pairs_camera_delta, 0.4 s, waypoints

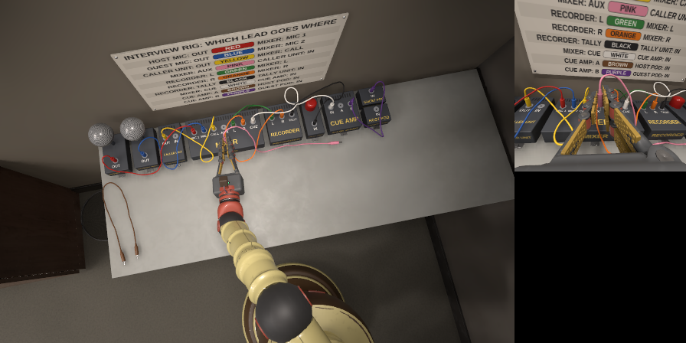R -104 -92 1186, -10 -92 39, 98 -15 -11, 10. Base. Camera 1294, -1 -21 -98

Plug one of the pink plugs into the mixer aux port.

position x=-15 y=-62 z=+50 rotation rx=+6.0 ry=-8.8 rz=-2.4 grip=-10 | base forward=+0 left=+0 turn_left=+0.0
